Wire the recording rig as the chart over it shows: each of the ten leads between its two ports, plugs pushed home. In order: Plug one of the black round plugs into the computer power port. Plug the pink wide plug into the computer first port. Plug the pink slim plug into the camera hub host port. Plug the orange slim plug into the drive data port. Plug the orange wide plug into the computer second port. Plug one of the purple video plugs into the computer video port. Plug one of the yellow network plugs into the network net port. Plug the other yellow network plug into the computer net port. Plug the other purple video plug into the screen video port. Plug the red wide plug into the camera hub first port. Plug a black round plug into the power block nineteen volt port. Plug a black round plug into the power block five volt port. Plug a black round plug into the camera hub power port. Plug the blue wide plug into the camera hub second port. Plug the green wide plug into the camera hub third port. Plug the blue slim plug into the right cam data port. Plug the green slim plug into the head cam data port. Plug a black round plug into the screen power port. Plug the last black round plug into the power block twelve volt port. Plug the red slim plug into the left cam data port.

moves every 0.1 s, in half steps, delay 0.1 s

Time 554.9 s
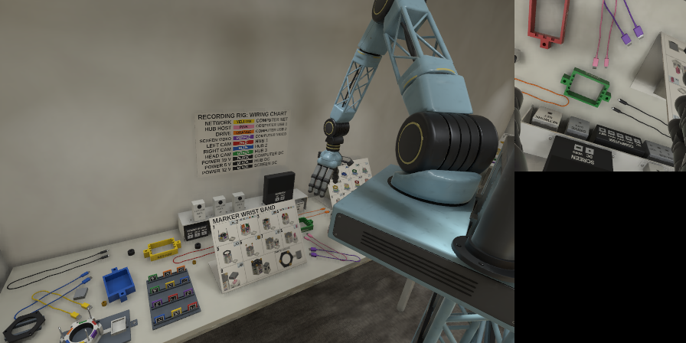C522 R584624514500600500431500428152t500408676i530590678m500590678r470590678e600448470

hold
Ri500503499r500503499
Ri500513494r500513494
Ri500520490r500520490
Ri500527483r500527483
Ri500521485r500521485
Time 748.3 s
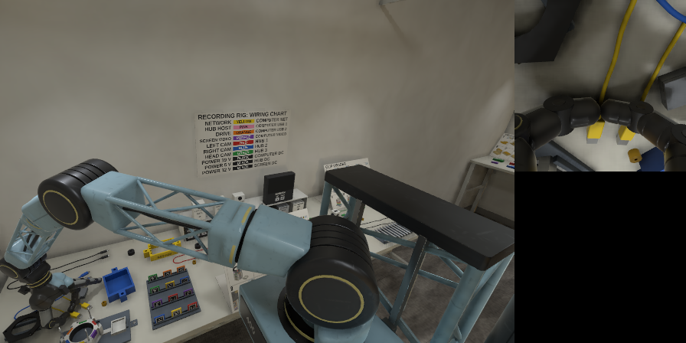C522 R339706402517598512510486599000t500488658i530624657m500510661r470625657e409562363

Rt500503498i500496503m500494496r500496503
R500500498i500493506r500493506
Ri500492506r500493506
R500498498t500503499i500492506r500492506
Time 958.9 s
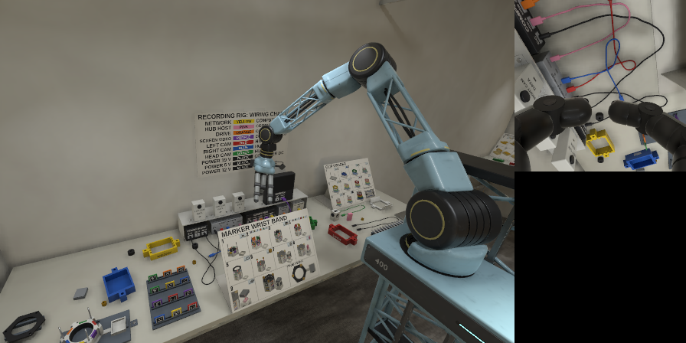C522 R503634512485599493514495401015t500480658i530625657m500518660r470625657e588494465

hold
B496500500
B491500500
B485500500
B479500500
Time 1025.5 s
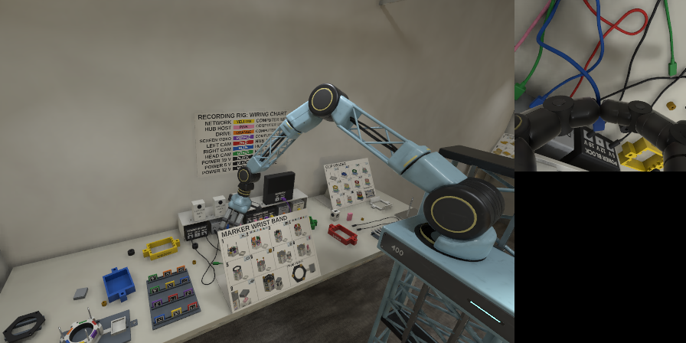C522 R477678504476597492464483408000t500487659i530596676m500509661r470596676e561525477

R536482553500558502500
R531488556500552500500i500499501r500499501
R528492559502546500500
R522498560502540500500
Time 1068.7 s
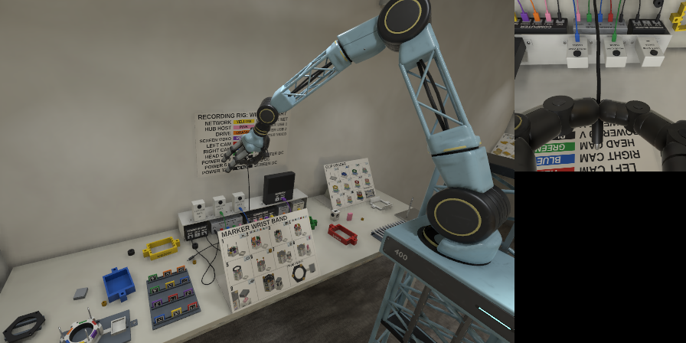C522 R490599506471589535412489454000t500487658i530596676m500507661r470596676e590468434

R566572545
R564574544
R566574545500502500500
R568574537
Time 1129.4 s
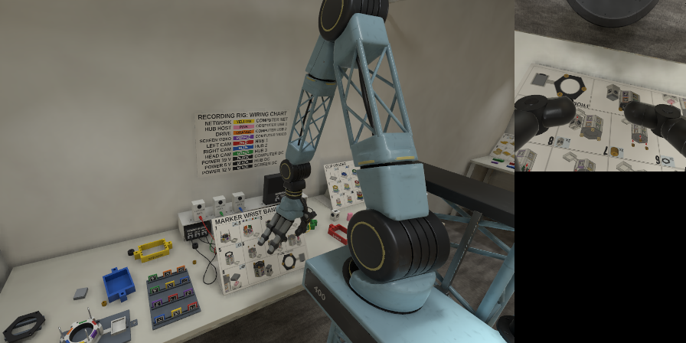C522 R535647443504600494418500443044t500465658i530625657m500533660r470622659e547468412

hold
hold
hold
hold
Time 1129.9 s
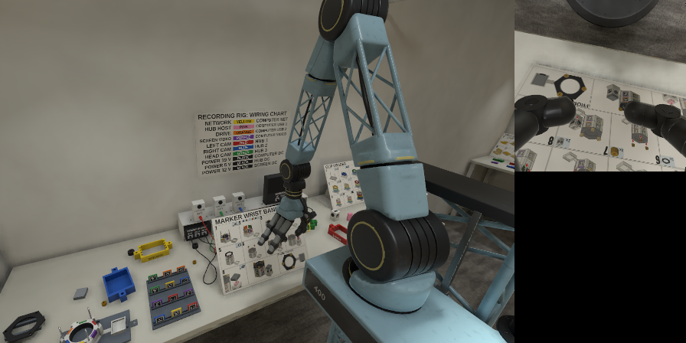C522 R535647443504600494418500443044t500465658i530625657m500533660r470622659e547468412

done
